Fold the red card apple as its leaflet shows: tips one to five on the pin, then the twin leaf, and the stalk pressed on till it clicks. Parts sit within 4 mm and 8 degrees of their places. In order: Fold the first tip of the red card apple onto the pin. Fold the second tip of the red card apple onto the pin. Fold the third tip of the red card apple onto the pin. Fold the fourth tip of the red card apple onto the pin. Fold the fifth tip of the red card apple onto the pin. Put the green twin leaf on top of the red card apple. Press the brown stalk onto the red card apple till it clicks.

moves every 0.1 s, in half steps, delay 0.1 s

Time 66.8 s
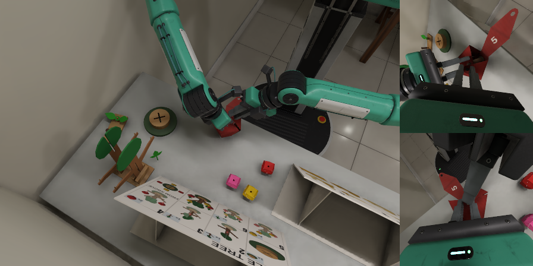C563 R526702367543586526551500414016e472626436 L529695365437578506577563493015e655653344

R498486499 L502500501499500496500
R487474491500496500500 L501500502499500490500
R465470478498484501500 L496500501498500486500
R446474469500470500500 L496502501499500480500
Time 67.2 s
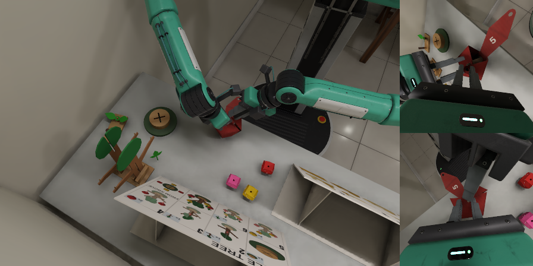C563 R523699365543586527553500415022e472625436 L529695365441581505580559493015e653652344

R439480465501456502500 L494504502497500474500
R438484463501448502500 L492506502497500468500
R433484458500444500500 L493506504496500464500
R432486456500444500500 L495506504496500464500
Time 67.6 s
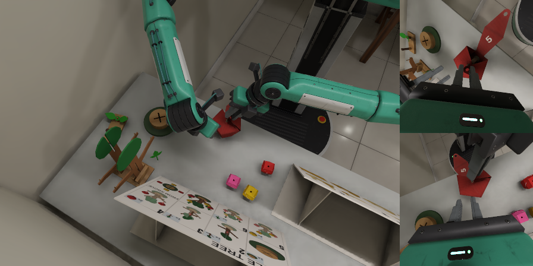C563 R509695357531586539578500438022e473622425 L527697365460591504591541492015e642647343

R441488460501452502500 L495506504496500464500
R454492467501462502500e519480447 L494506502497502466500
R472496483499478502500 L495504504497502474500
R493496496 L497502503497500480500
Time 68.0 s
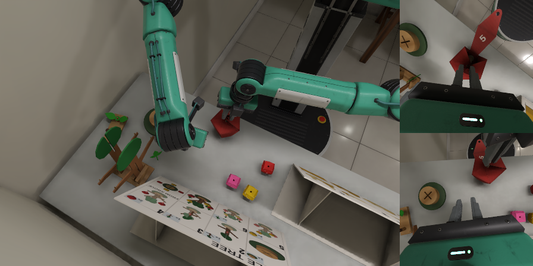C563 R497693349518586547594499466022e477619412 L525698365485599502598515491015e626640346

hold
L502496501499500496500
hold
hold
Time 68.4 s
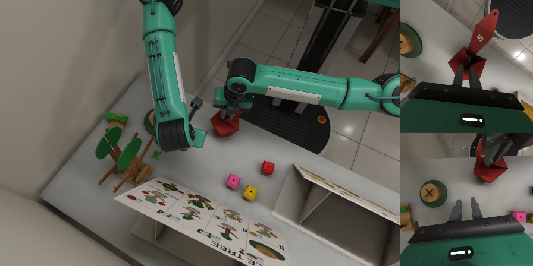C563 R497693349516587547595500467022e477618412 L525698365492600501599508491015e621638348

hold
hold
hold
R502498501
hold
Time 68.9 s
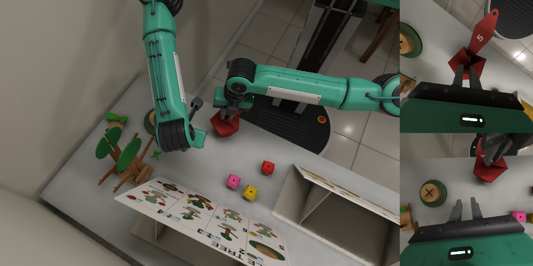C563 R497693349516587547595500467022e477618412 L524698365492600501599508491015e621638348

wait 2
L502500501e493484489
Le490470480
L502502501500500494500e478466489
L501506502498500476500
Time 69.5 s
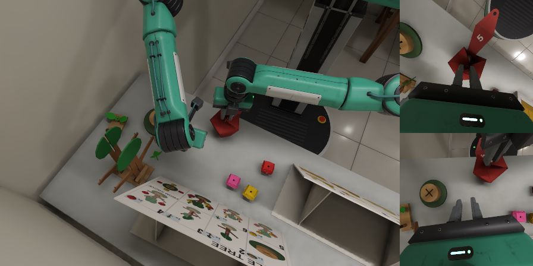C563 R497693349516587547595500467022e477618412 L524699365492600501599508491015e620634346

L501510502497500468500
L499510502499500480500
L500510500499500496500
L504512499500500508500
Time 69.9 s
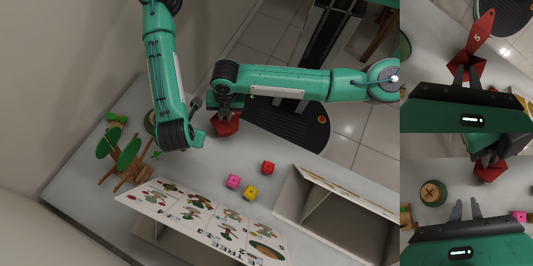C563 R496693349516587547594500467022e477618412 L524701365509600500599491491015e610629351

L506514500501500512500
hold
hold
hold
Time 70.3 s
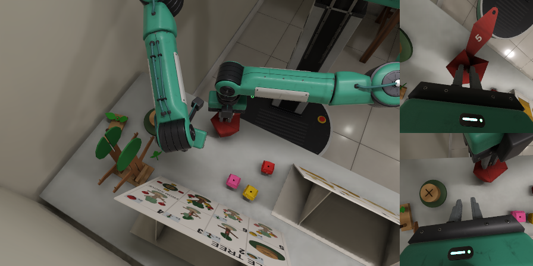C563 R497693349516587547595500467022e478618411 L524703365503600500600497491015e612631350

hold
L504478501
L510458499499500504500
L532456497502500522500
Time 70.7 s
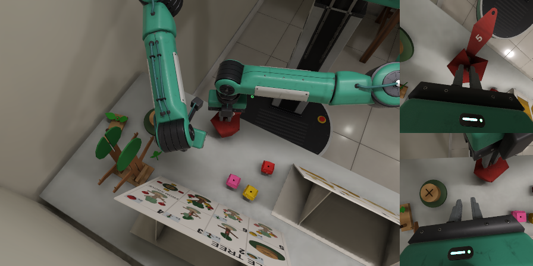C563 R497693349516587547594500467022e477618411 L524700365503600500600497491015e613630349

L561466494503498543500e625532427
R525496510500494500500 L592482489506498554500e673550428
R551492521500486500500 L615500489507500556500e701556447
R574492536500478500500 L624520491505500555500
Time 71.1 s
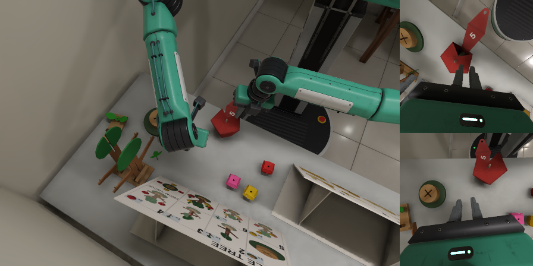C563 R500693350515587548596500470022e477618412 L538695363472596502596528492015e637635335

R589492544500470500500 L620534492504498553500
R595500553500458500500 L610554493505498557500
R589506554500450500500 L595566493507500562500
R560512544502452499500 L563564495505500555500e636540573
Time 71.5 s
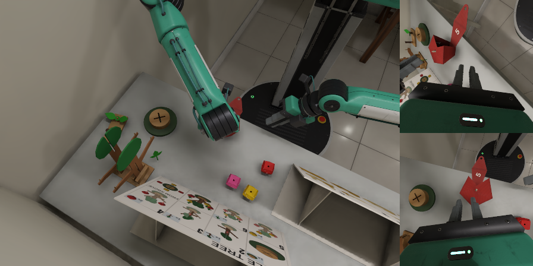C563 R519693360501587549600500497022e478620413 L563704361436577505576564494015e682646335

R527516530502462499500 L527552499503500543500e573540569
R507512517502478499500 L504532501502500524500
R500504506500492500500 L500512500500498508500
hold
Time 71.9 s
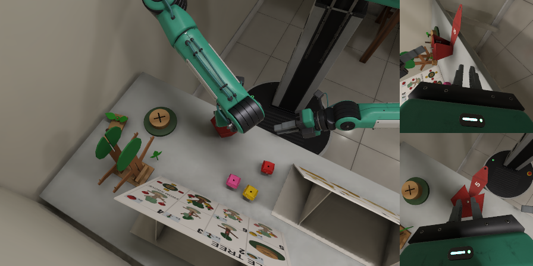C563 R525695365490586549598500520022e479622412 L568713361418557507557582496015e701654348

hold
hold
hold
hold
hold
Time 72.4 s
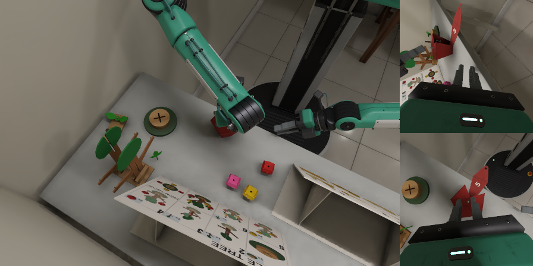C563 R525695365490587549598500521022e479622412 L568713361418557506557582496015e702654349

hold
R501500502 L501498502
hold
hold
R501498502
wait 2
R502512506
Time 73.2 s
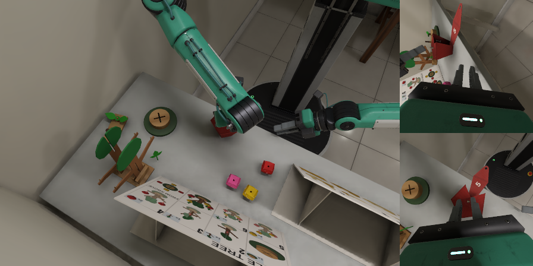C563 R524695365490587549598500520022e479622412 L568713361418557506557582496015e702654349

R505530509
R505532509
R502520506500500500494
R501508502
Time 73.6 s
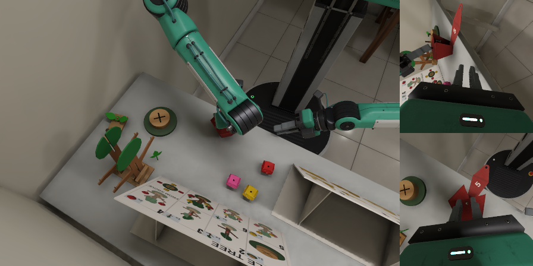C563 R525700366490587549598500521022e480624413 L568713361418557506557582496015e702654349

hold
hold
R501500502500500500484
hold
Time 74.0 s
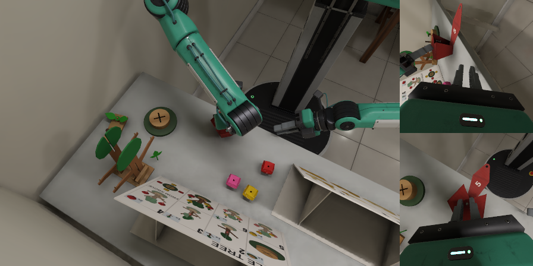C563 R525702366490586549598500520016e481625413 L568713361418557506557582496015e702654349

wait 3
R502500501
hold
hold
R502484501500518500500
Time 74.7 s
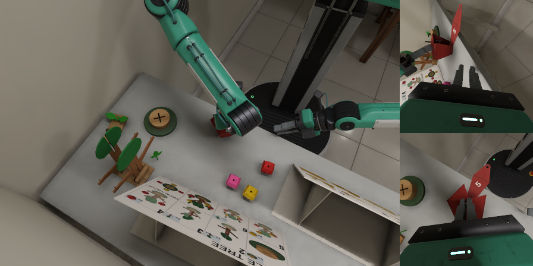C563 R525702366490586549598500520004e481625413 L568713361418557506557582496015e702654349

R502470501500538500500e485488514
R503470503498556501500
R505476503498570501500
R503486503499578498500
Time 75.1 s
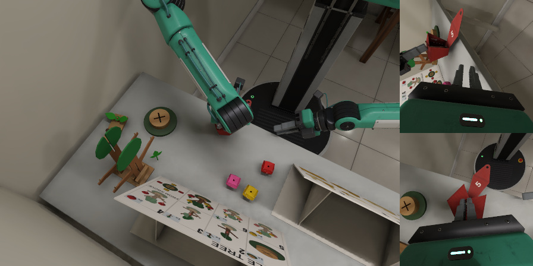C563 R525697366505587549599501488004e478623416 L568713361418557506557582496015e702654349

R502496499499580498500
R504500499500580500500
R504498499500578500500e481498553
R504498501499566498500
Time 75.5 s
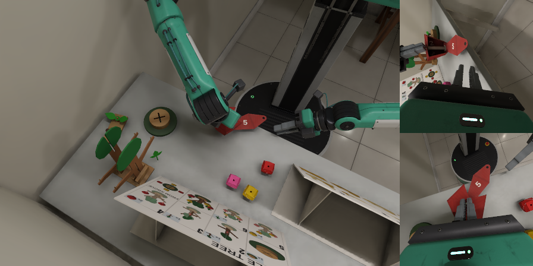C563 R526696366533587538575500434004e474625427 L568713361418557506557582496015e702654349

R502498499499550498500
R502498501500526500500
hold
hold
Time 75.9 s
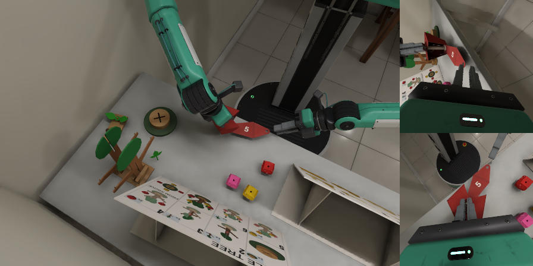C563 R526695366543586526552500414004e471624436 L568713361418557506557582496015e702654349

R502500501500500500500
hold
R501498502 L501498502
L496500501
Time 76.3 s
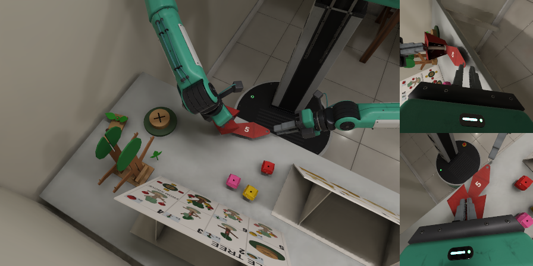C563 R526696366543586526551500414004e471624436 L568713361418557506557582496015e702654349

L479512499499504498500e473508499
L461520500499506496500
L457512503
L466498503
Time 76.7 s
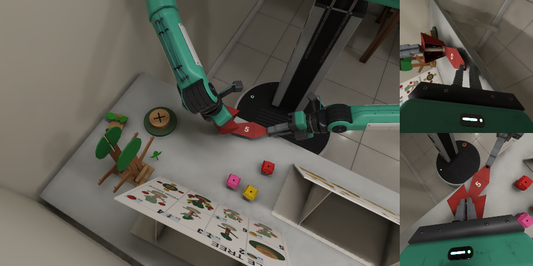C563 R526696366543586526551500414004e471624436 L562716361419559508558581494015e696656349

R502504501 L480484503
R504510501 L490474503
R504514501 L490462503499500502500
R502518501 L484450502499500504500
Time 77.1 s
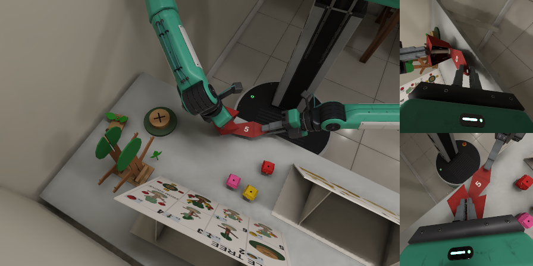C563 R526697366543586526552500414004e471625436 L558713361419559508558581494015e692657349

R501518502 L474448503502500506500
R501516502 L466450503502500506500
R502508499 L460450505
L456450506499500504500
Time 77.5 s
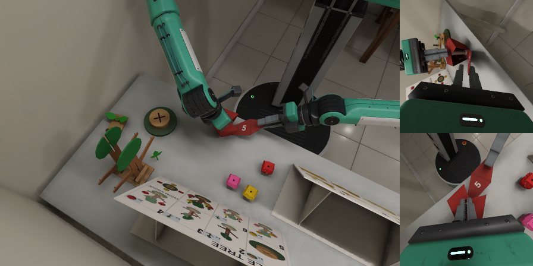C563 R526701366543586526552500414004e472626436 L551702361417556508555583495015e689656347

R502498501 L448454508500500506500
L444462507
L448472508500500500500
L456482506500500494500
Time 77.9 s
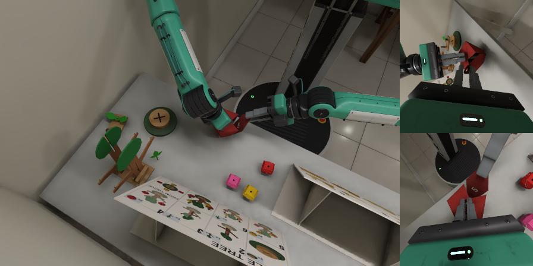C563 R526702366543586526552500414004e472626436 L539693363416554508553584495015e679657347

L466492505498500484500
L472498503496500476500
L478504504497500474500e437472476
L482506503497500474500e435462468
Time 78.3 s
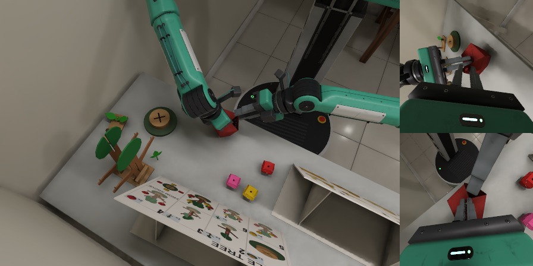C563 R525702366543587526551500414004e472626436 L532692363424565507564576493018e667655345

L484510502497500474500e439466475
R504498501500500500514 L488512503498500478500
R504498501500500500511 L496508501498500486507
hold
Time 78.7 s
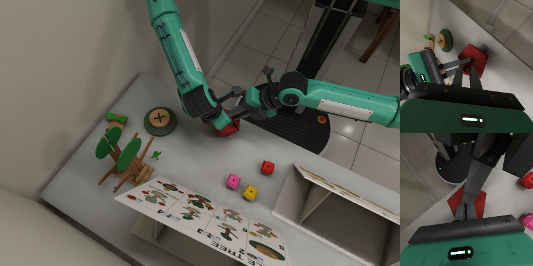C563 R526701366543587526551500414004e472626436 L528694364437577506577564492016e654649340

hold
hold
hold
R500496500500500500506
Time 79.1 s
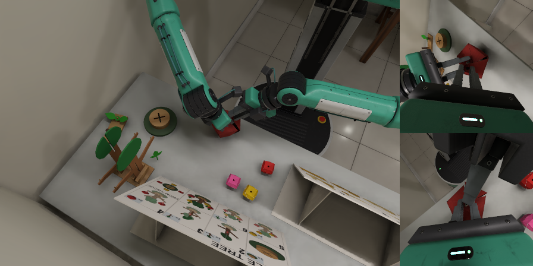C563 R526702366543587526552500414015e472626436 L528694364437578506577563492015e653648340

R495484497 L501500502501500496500
R485472492500498500500 L499500502500500492500
R466472480500486500500 L497500503498500486500
R446476469500470500500 L496502501496500478500
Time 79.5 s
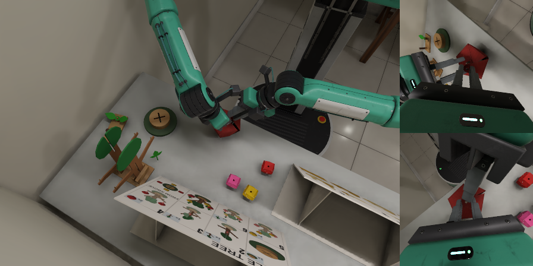C563 R523698365543586527553500415021e472625435 L528695364441581506580559492015e652647339

R439480465500456500500 L494506500497500472500
R436482462500446500500 L494508500497500466500
R433486458501442502500 L492506502496500462500
R432486456499444502500e521478426 L493506504496500462500
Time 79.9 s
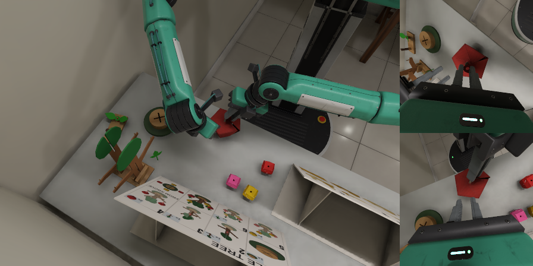C563 R509694356532586540579499438021e474623425 L526696363461592504591540491015e640642339

R440490462501452502500e520478437 L495508504496500462500
R452490468501462502500 L495506504496500464500
R474494482501480502500 L494504502497500472500
R492496494 L497502503498500478500
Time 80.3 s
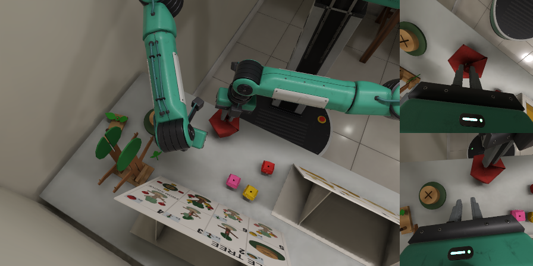C563 R497693348518586548594500466021e478619412 L524698364487599501599513490015e624635343

L501500502499500488500
hold
L504498499
hold
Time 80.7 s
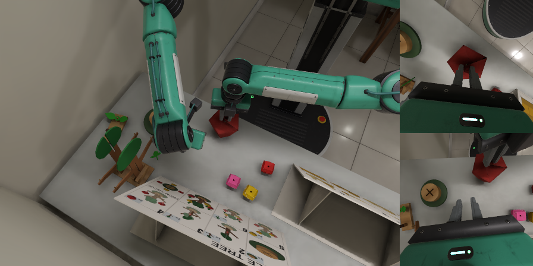C563 R496693348517586548594500467021e478618411 L524699364495600500599505490015e618633346

hold
hold
hold
hold
hold
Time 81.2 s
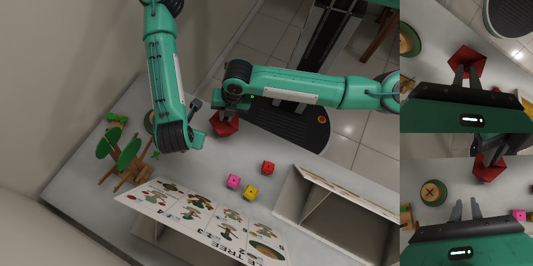C563 R496693348517586548594500467021e478618411 L524699364495600500599505490015e618633346

hold
hold
L504498501
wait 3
L502504499498498484500
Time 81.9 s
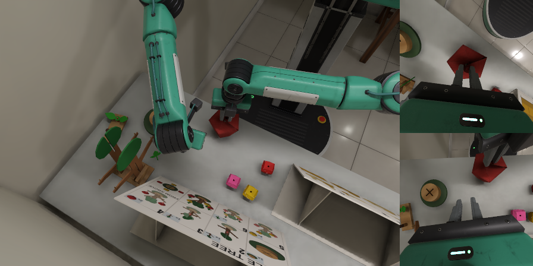C563 R496693348517586548594500467021e478618411 L524699364494600500599506490015e618633346

L500510500497496472500
L497510505498498478500
L501510502
L504510501502500506500
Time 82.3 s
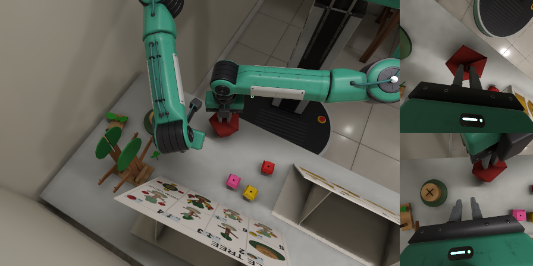C563 R496693348517586548594500467021e478618411 L523701364509600499599491492015e610630351

L506510500501500512500
L506510500500500508500
hold
hold
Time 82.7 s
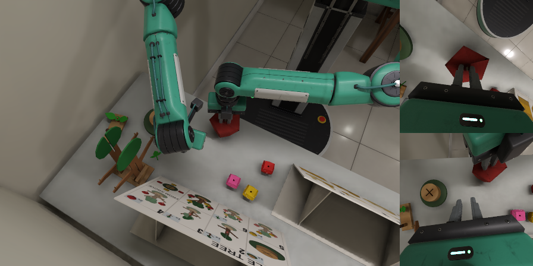C563 R497693348517586548594500467021e478618411 L524702364504600500600496492015e612631350

hold
hold
hold
L504476501
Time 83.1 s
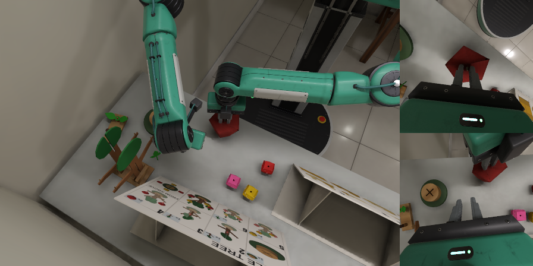C563 R496693348517586548594500467021e478618411 L523702364504600500600496492015e612631350

L506452500500500500527
L520436499501500504500e521490471
L541432497500500506500e542496457
L569426496500500506500e565496443
